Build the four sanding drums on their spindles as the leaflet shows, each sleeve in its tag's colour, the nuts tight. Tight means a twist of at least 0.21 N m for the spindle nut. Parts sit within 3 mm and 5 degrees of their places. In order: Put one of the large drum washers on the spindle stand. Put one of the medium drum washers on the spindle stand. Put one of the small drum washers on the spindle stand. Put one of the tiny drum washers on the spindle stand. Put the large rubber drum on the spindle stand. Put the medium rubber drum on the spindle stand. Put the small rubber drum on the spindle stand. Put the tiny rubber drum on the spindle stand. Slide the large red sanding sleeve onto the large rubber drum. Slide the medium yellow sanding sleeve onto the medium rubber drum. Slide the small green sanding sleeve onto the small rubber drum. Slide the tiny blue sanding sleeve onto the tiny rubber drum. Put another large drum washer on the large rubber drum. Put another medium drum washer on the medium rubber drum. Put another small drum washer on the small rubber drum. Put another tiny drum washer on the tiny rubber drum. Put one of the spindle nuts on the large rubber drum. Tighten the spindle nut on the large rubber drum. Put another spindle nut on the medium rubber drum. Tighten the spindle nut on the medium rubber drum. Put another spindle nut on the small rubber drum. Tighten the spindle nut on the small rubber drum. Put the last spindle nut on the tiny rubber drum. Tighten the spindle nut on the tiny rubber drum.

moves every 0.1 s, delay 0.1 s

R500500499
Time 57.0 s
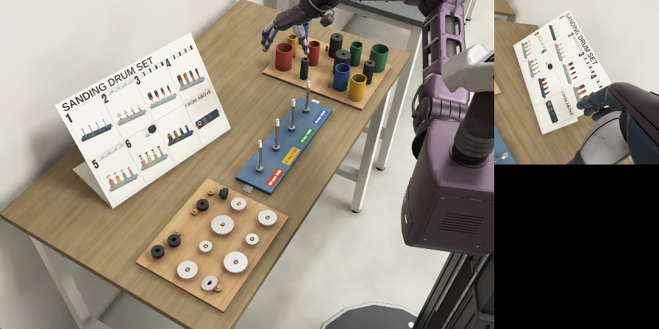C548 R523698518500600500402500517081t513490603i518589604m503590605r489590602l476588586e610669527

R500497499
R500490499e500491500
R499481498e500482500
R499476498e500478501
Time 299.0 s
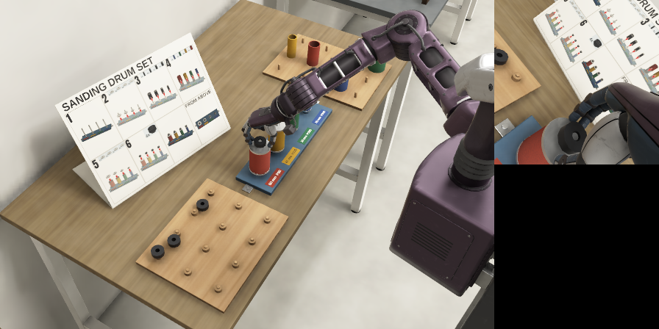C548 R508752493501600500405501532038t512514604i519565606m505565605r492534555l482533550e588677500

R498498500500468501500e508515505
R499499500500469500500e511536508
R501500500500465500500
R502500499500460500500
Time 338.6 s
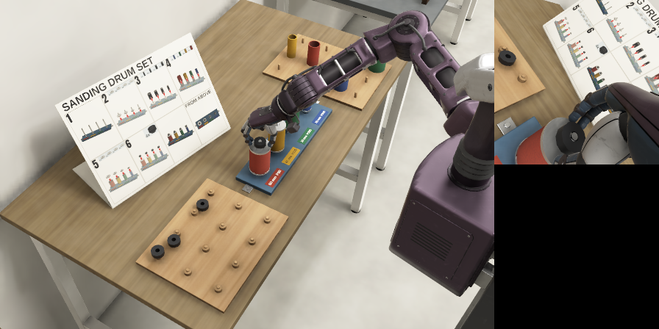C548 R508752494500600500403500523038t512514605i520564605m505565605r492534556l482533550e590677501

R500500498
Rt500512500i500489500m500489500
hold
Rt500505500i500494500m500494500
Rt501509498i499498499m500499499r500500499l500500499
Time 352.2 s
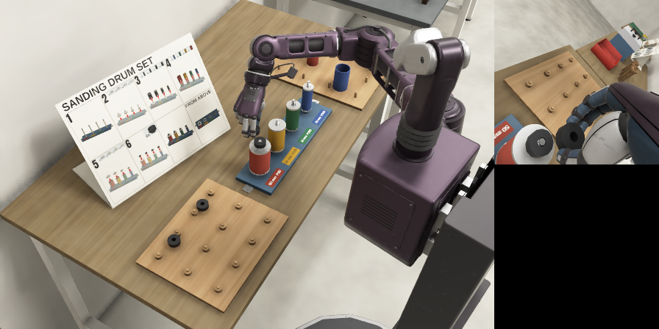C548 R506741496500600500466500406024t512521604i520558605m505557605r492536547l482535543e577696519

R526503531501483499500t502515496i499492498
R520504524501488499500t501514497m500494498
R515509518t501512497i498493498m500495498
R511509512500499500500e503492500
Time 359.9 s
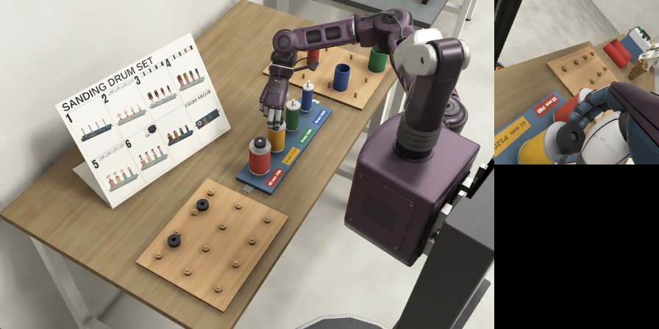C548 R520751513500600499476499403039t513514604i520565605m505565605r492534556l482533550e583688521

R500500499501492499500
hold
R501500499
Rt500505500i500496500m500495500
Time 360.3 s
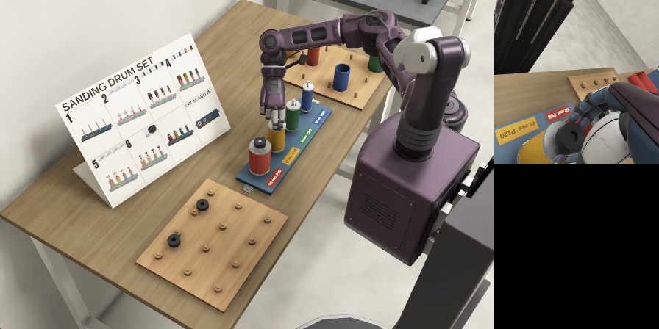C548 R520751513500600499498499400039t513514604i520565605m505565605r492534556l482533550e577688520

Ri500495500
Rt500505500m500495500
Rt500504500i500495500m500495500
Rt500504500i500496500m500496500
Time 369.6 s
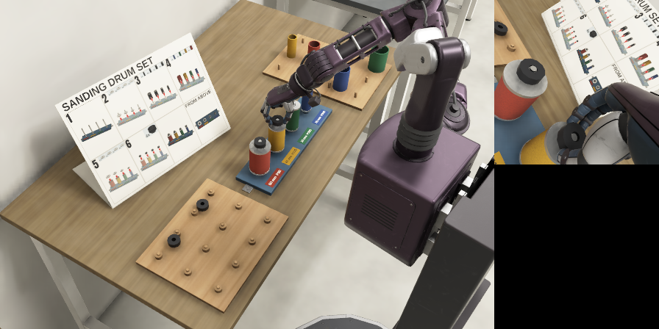C548 R520751513500600500402500518025t512521604i519558605m505559606r492535547l482535543e602678520

R499500500501550500500t503520494r500501500
R499500499500554500500t502520494m500488496e465505502
R499500499500554500500e453493499
R499500498500553499500e441475492
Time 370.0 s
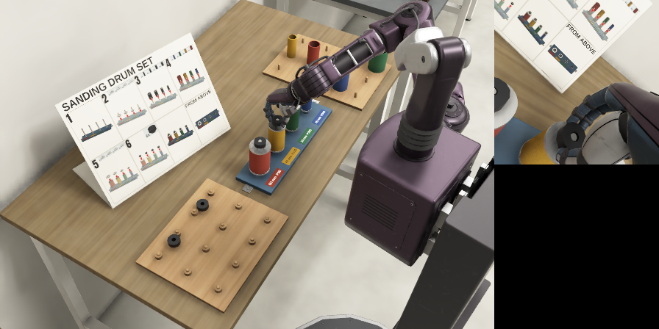C548 R520751513500600499432501574025t513521604i520558605m505558605r491536547l482535543e595684521

R500499499501544499500e445466487
R500499499501525499500
hold
R501499500500502499500
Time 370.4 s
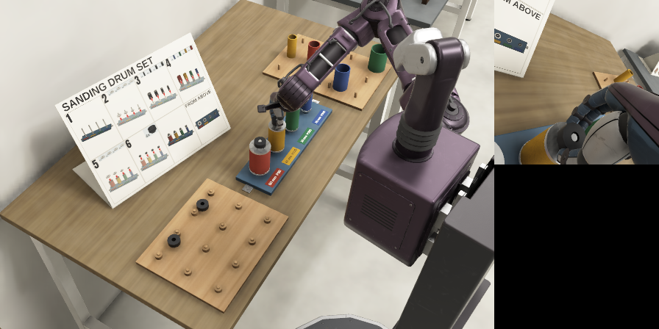C548 R520751513499600500483500599025t512521604i520557605m505558605r491536547l482535543e576674518

Rt503518495i499492498m499490496
Rt502512497i499495499m500494498
Rt500505499i500498499m500498499
Rt500499500i500501500m500501500
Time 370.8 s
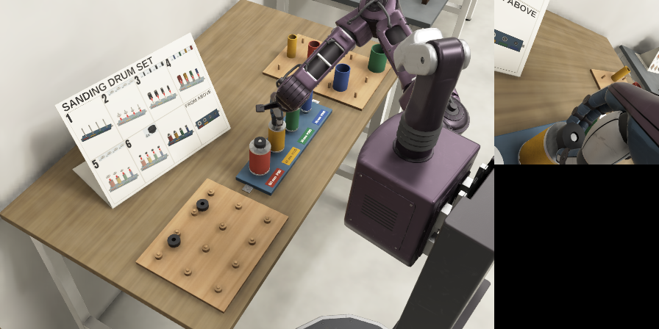C548 R520751513500600500485500599026t513520605i520558605m505558605r491536547l482535543e575674518

Rt500498500i500503500m500503500
Rt500496500i500505500m500505500
Rt500494500i500507500m500506500r500500502l500499501
Rt500496500i500504500m500504500r500500503l500498505
Rt500498500r500497504l500499503
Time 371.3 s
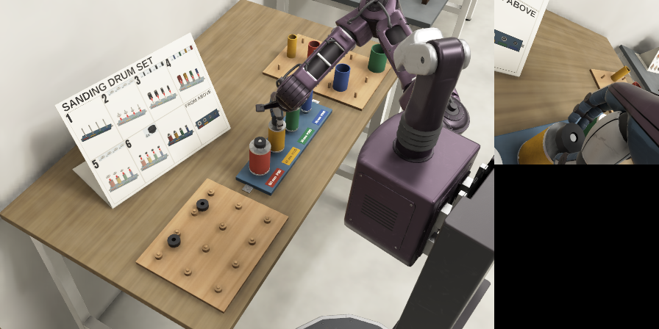C548 R520751513500600500485500599037t513514605i520564605m505564605r491536548l482535543e575674518

R500500498500498500500r500498505l501499505e501496500
R500500498500481500500t500501500r500499502e512491501
R500500498500462500500r500500502l501499503
R501500498500450500500r500500502e552514510
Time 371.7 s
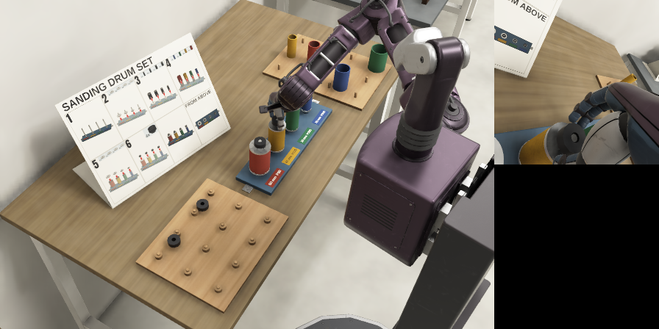C548 R520751513500600500476500597039t513513605i520565605m505565605r492534553l482533548e577672518

R501499499500447500500l500500501e561531510
R501499500500447501500r500500502l500500501e557530505
R500499500500449501500e542519500
R500499499500454501500
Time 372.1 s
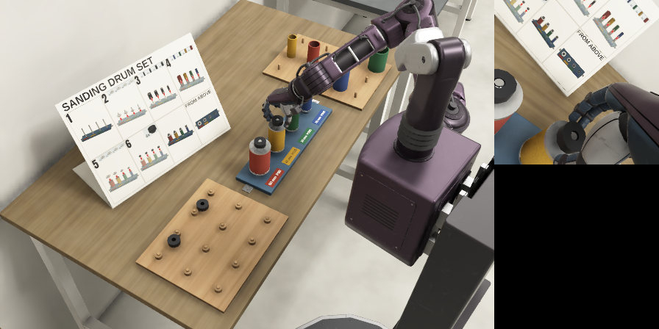C548 R520752513501600500414501551038t513514605i520565605m505565605r492534555l482533550e597680521

R499499499500459501500
R499499499499463501500
R499499500500465500500e499498500
R499499501500466500500e500517502
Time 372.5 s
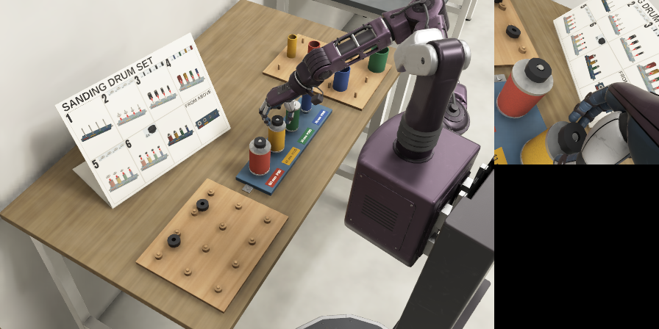C548 R520751513501600500400501497038t513514605i520565605m505565605r492534555l482533550e603679520

R500500499500467500500e502526502
R500500498500462501500
R500500498500454500500
R499498498499449500500
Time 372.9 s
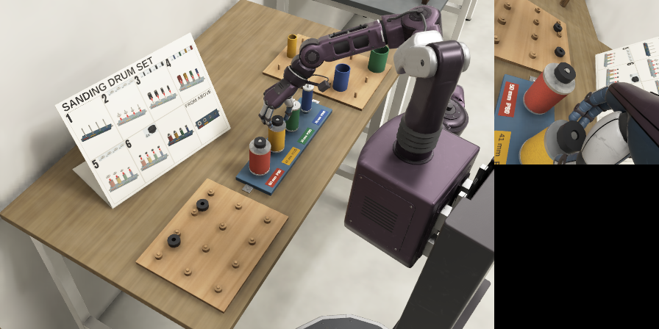C548 R520751514500600500414501449038t513514605i520565605m505565605r492534555l482533550e602686521

R499500498499447500500e462511500
R499500498500447501500e458504498
R500500498500446500500e451494496
R500500499501460500500e461491495
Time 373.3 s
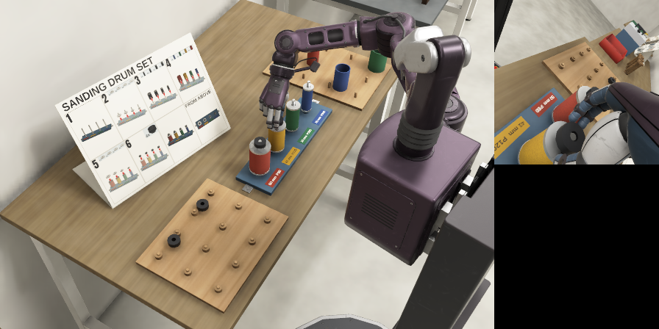C548 R520751513499600499470499404038t513514605i520565605m505565605r492534555l482533550e588691521

R500498500501479500500
hold
hold
R500500499
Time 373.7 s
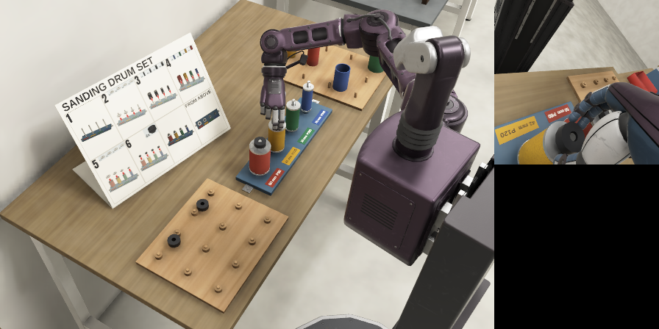C548 R520751513499600499498499400038t513514605i520565605m505565605r492534555l482533550e578689520

Rt500505500i500496501m500495500
hold
Rt500505500i500495500m500495500
Rt500505500i500494500m500495500
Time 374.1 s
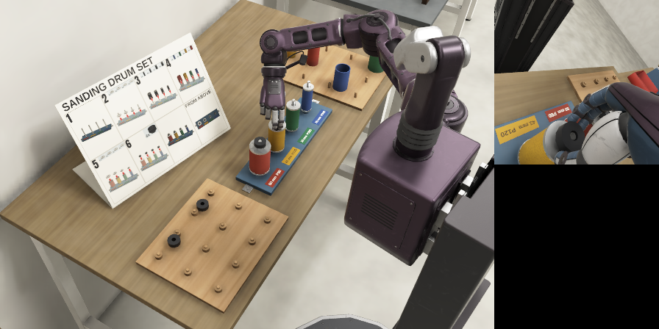C548 R520751514500600500498500400031t513518605i520561606m505561605r492534555l482533550e578689520

Rt500501500i500497500m500499500
Rt501509498i499494499m500496499r500500499l500500499
Rt501517495i499491497m500493497r500500497l501500498
Rt502521493i499489496m500491496
R500500498500504500500i499489497l501500498
R500499498500522499500t502520494i498487497m500489497r500500498l501500498
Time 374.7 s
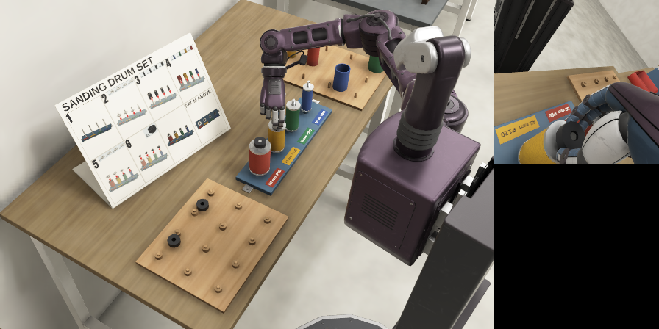C548 R520751514500600500498500400025t513521604i520559605m505558605r492534553l482533548e578689520

R501499498500541499500i498488497r500500498
R501499498500551500500m499490497r500500498l500500498
R501500499501553501500
R500500499501554501500r500500498l500500498
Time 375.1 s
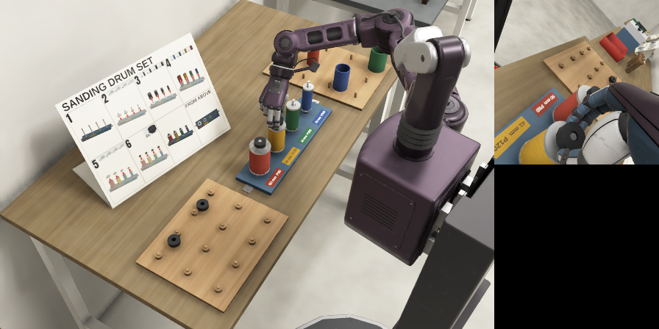C548 R520751513501600500462500408024t512521604i520558605m506558605r492534551l483533547e589688522

R500500499500551500500e526471497
R500500499500543500500
R500499499500533500500t504521493r500501498l500501499
R500500499500529500500e500479497
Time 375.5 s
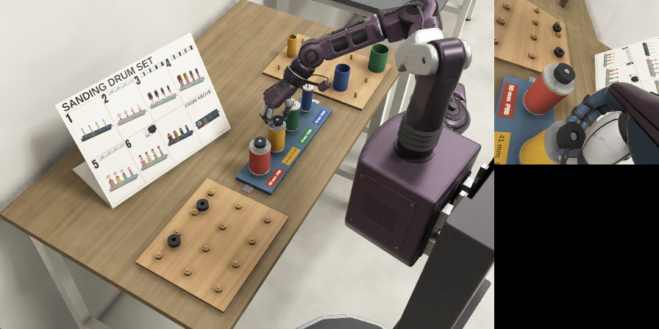C548 R520752513501600500407501462024t512521604i520558605m505557605r492534549l482533545e600679521

R500500498500528500500e502489498
R500500497500529500500e509508501
R500500498500530500500e514525503
R500500499500533500500e510530503
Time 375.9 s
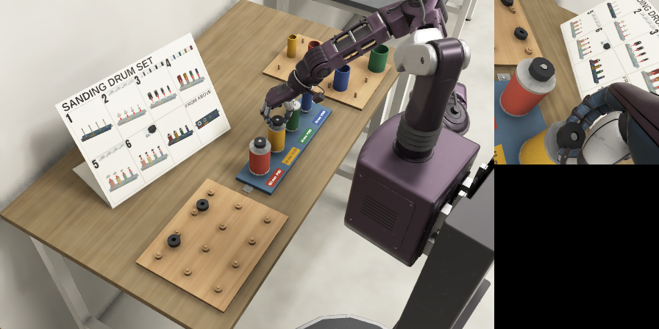C548 R520752513501600500400501501024t511521604i520558605m505558605r492534548l482534544e601675520

R500500499500540500500
R500499499500548500500
R499499499501552500500e469507502
R499500499501554500500e457496501
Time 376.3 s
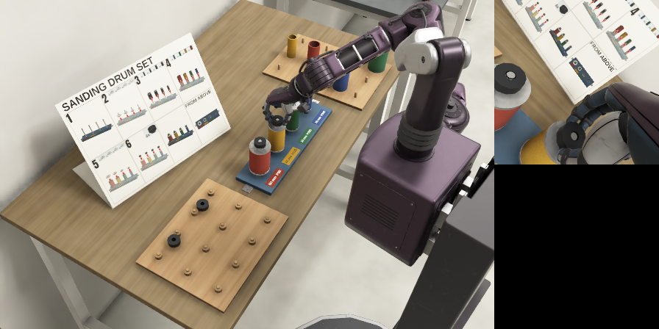C548 R520752513500600499414501552024t512521604i520558605m505558605r492534548l482534544e601685521

R499500498500554500500e445481496
R499500498500552499500e439463489
R500499499501536499500e454469488
hold
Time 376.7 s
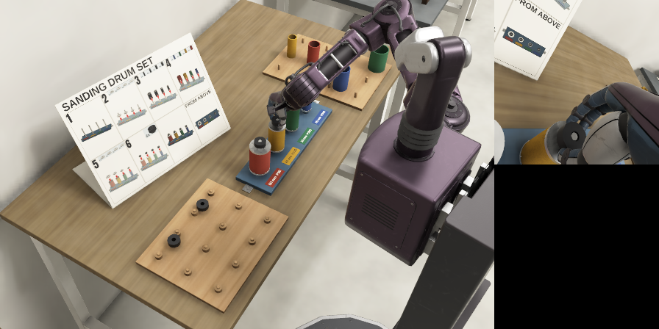C548 R520752513499600499470501596024t511521604i520558605m505558605r492534548l482534544e581678520

hold
R500499500500501499500
hold
hold
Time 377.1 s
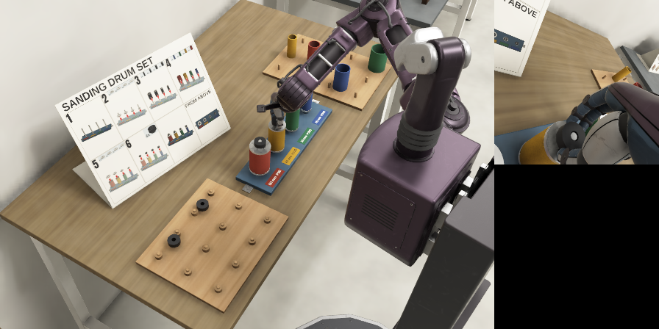C548 R520752513499600500484500599024t512521604i520558605m505557605r492534548l482534544e576674518

Rt502512497i499494498m500495498r500501500
Rt500501500i500499500m500499500r500500499
Rt500498500i500502500m500502500r500499500
Rt500497500i500504500m500504500r500499500
Rt501494500i500507500m500507500r500500502l500500501
Ri500505500r500501504l500499502
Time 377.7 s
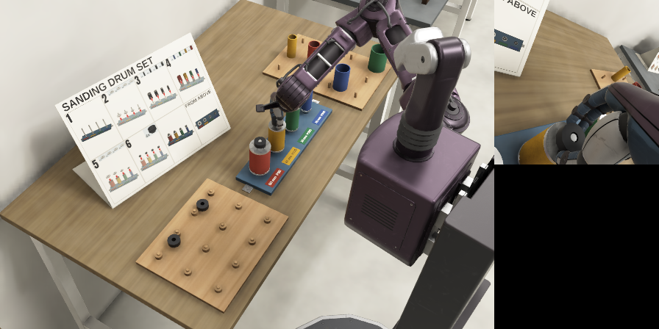C548 R520751513500600500485500599029t512518604i520560605m505559605r492534548l482534544e575674518

Rt501497500r500500504l500499504
Rm501501500
R500500498500491500500e505493500
R500500499500471500500r500500502l500500501
